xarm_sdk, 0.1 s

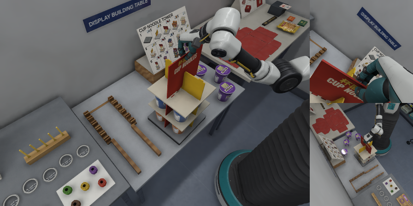R 651 -223 487, 3 -8 -100, 71 -70 8, 0, tips 15 39 123, 24 52 125, 6 53 125, -10 43 56, -22 42 51. Base. Camera 741 380 975, 3 -60 -80, -100 -5 0
arm.set_servo_cartesian([650.5, -222.9, 487.0, 175.3, 2.2, 45.5])
arm.set_gripper_position(0)
arm.move_thumb(14.9, 39.0, 123.3)
arm.move_index(23.5, 52.3, 124.8)
arm.move_middle(6.1, 53.5, 124.9)
arm.move_ring(-10.0, 42.8, 55.5)
arm.move_little(-21.9, 41.8, 50.7)
base.move(0.0, 0.0, 0.0)

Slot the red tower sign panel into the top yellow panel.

arm.set_servo_cartesian([650.8, -223.2, 481.5, 175.3, 2.2, 45.5])
arm.set_gripper_position(5)
arm.move_thumb(17.2, 54.9, 117.4)
arm.move_index(21.6, 43.6, 121.1)
arm.move_middle(5.7, 47.4, 121.9)
arm.move_ring(-10.2, 42.3, 56.1)
arm.move_little(-21.3, 41.4, 51.2)
base.move(0.1, 0.1, 0.0)
